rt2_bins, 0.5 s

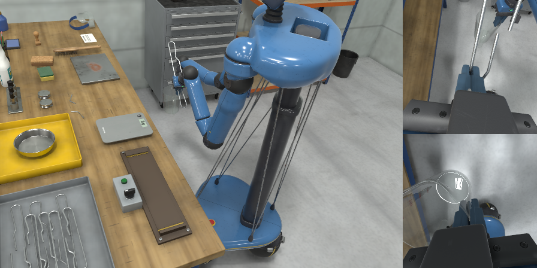R 546 -409 688, 2 5 -100, -52 -85 -5, 7. L 434 -83 935, 43 -51 -74, -76 -65 0, 4. Camera -113 1382 1879, 20 -76 -62, -94 -34 11

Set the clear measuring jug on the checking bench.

0 127 128 164 128 128 128 255 129 128 163 128 128 128 254
